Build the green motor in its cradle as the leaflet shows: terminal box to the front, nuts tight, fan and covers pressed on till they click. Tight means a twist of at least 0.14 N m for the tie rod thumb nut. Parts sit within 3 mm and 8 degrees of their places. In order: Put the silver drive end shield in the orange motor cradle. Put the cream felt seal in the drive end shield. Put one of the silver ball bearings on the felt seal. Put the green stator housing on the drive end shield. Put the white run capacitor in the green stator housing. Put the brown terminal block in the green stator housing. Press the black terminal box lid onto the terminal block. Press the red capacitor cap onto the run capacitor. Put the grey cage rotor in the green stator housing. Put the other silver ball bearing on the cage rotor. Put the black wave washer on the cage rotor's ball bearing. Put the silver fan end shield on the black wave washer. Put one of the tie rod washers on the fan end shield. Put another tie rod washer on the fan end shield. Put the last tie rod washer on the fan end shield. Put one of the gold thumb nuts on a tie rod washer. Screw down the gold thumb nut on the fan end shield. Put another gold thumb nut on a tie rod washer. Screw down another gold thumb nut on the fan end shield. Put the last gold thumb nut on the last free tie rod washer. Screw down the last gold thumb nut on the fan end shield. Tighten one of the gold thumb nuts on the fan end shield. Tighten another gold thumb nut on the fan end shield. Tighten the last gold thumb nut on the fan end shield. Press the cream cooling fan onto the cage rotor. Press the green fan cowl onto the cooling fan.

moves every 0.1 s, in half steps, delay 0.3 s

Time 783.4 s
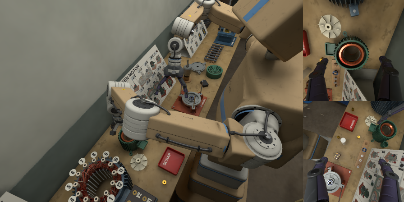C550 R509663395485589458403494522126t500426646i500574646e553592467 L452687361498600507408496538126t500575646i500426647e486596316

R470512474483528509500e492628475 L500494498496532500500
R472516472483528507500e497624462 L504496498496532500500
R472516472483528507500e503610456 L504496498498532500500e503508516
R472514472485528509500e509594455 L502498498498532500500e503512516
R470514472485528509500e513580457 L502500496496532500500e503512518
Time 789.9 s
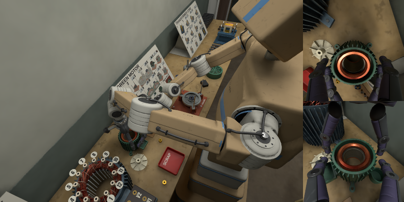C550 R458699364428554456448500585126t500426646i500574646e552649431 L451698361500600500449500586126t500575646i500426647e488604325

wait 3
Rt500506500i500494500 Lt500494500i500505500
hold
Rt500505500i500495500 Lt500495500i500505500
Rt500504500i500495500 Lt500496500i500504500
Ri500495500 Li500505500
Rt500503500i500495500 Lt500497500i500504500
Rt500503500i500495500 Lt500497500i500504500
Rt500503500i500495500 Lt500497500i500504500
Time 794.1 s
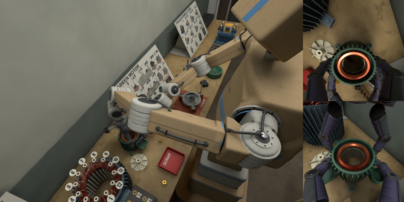C550 R458699364428554456448500585102t500440647i500559647e552649431 L451698360500600500448500586103t500560646i500440647e488604324

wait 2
R502492496
R502490496 L506488500
R502488496 L506486498
R502486498 L506484500
R502484498 L506484500
L506482502
R500482498 L506478502
R502480500 L506478502
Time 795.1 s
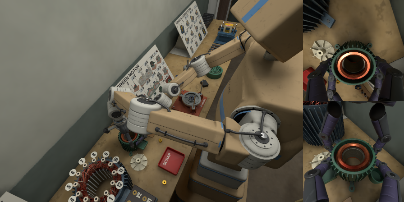C550 R458699364429555456448500585102t500440647i500559647e552649431 L451698360500600500449500586103t500560647i500440647e488604324

R502480500 L506478502
R502480500
L504480500
R500480498
L504482500
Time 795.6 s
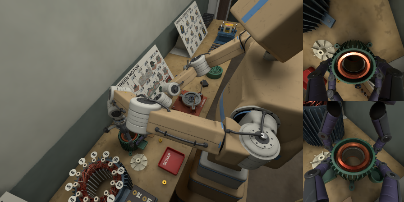C550 R458698364429555457448500586102t500440647i500558647e552649432 L451697360500600500449500586103t500560647i500441647e488603324

L506484500
hold
hold
hold
hold
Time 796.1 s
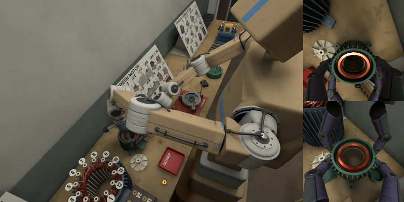C550 R457697364429555457448500586102t500440647i500558647e551648432 L451696360500600500449500586103t500560647i500441647e488602324

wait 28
R502484500 L506484500
R502482500 L508482501
R502476500 L508478501
R502472498500500500500 L508474501502500498500
R502470498 L508470501
R502466498500500500500 L508460501
R500464500 L506458502500500498500
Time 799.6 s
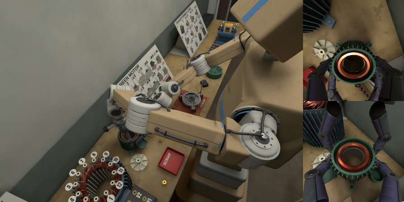C550 R458696364429555457448500586102t500439647i500558647e551648432 L451695360500600501449499586103t500560647i500441647e487601323

R500464500500500500500e494492494 L506458502502500498500
R502466500 L508462501502500498500
R504466498502500500500 L508462501502500496500
R502466500 L506464500
R502468500500500498500 L506464502
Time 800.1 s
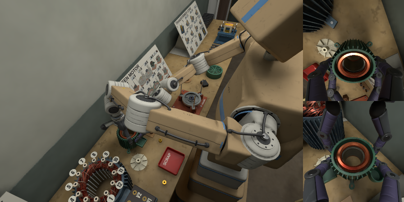C550 R457691364429556457448500586102t500439647i500558647e550647433 L451689360501600502449499586102t500560647i500441647e488598322

R502470500 L506466502500500498500
R502472498500500500500 L506470500
R504478498 L508476501
R504482498 L508478501
hold
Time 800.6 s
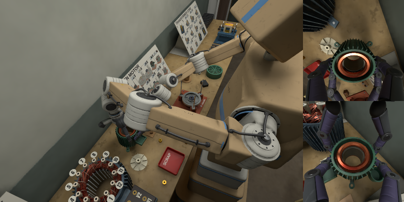C550 R457685364430558458448500586102t500440647i500558647e549645434 L451684360504600502449500586102t500560647i500441647e488595322

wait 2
R502484498 L508482501
R502474498e495476492 L506472500e503494510
R502460498e495460492 L506456500e503480512
R502444500e497448492 L508442503502500500500e505464512
R504436500e496446494 L510434503e505454512
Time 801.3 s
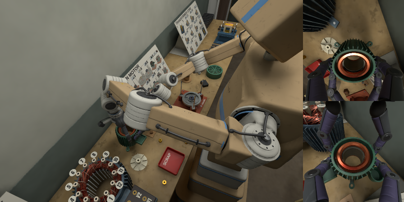C550 R457684364430558458448500586102t500439647i500558647e549644434 L451682360504600502449500586102t500560647i500441647e488594322

R504430498e494442494 L508428501e507448515
R504434498e494442494 L508430501e507450515
R504438498e495444492 L508436501e507454515
R502442498500500500500e497446492 L508440501e505456514
R504440500e494448494 L508442501e505458514
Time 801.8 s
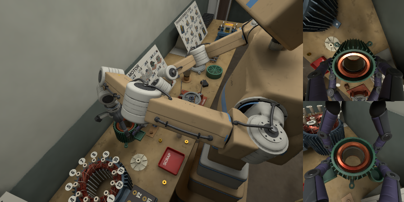C550 R457672364430558458448500586102t500440647i500558647e549631434 L451670360504600503449499586102t500560647i500441647e489582322

R504442500e496450496 L508442501e505458514
R504444500e496450496 L508444501e505460514
R504446498e496450494 L508446501e505462514
R504446498e496450494 L508446501e505462514
R506450498e496452494 L510450501e505462514
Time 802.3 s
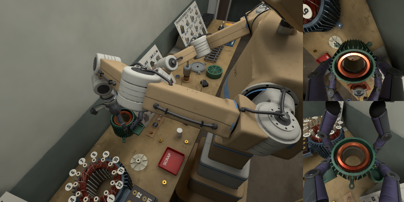C550 R457661364431558458449500586102t500440647i500558647e549622434 L450659360504600503449499586102t500560647i500441647e489573322

R506458498e498456494 L510458501e503468514
R506472498e499470492 L510472501e503488516
L508484501e503502514
Le505506514
hold
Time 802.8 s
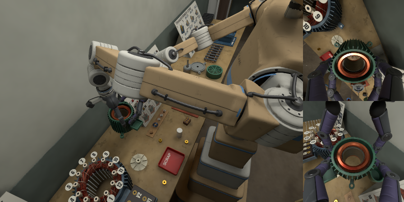C550 R457651364430558458449500586102t500440647i500558647e549611433 L451649360504600503449499586102t500560647i500441647e489562322

L508484501500500500500
hold
B499498500
B495492500
R506486500 B490485500
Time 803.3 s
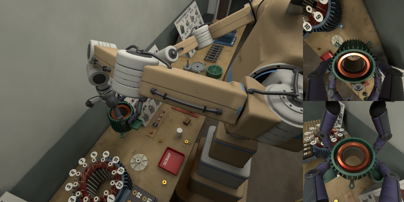C550 R457650364430558458449500586102t500440647i500558647e549610433 L450649360504600503449499586102t500560647i500441647e489562322

B486478501
B482471501
L514488501 B478465500
B474459500
B471454501
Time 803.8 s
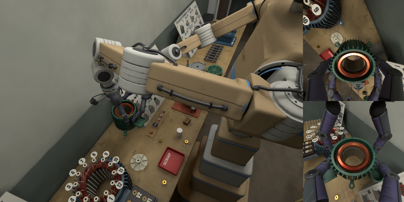C550 R462650368431558458449500586102t500440647i500558647e555610438 L456649364504600503449499586102t500559647i500441647e494562326

B468449501
B466446501
B464443501
B463441501
B464443500
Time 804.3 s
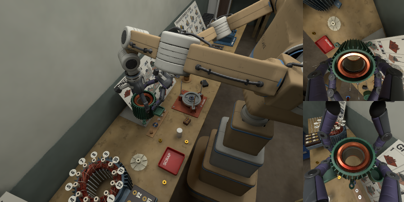C550 R484650382431558458448500586102t500440647i500558647e576610452 L477649378504600503448499586102t500560647i500441647e515562340

B464443500
B465444501
B466446501
B469451501
L508488501 B472455500
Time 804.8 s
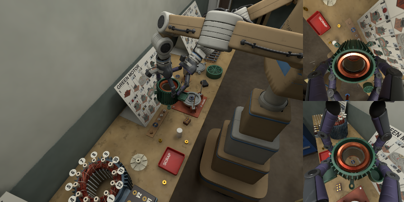C550 R513650401431558458448500585102t500440647i500558647e605610471 L506649397504600503448499585102t500560647i500441647e544562359

B475460500
B479466501
L504490498 B482471501
B487479500
B492487500
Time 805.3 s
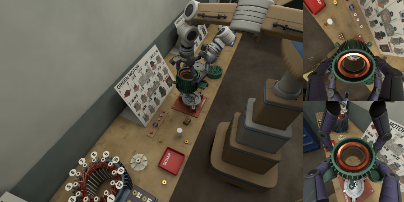C550 R539650419431558457448500585102t500440647i500558647e632610489 L532649415504600503448500585102t500560647i500441647e572562378

hold
hold
hold
R506492501500500500500
hold
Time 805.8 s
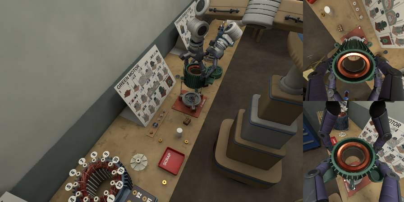C550 R547650425431558457448500585102t500440647i500558647e638610494 L540649420504600503448500585102t500560647i500441647e578563383

hold
L508486501
hold
hold
R508494501 L508490499
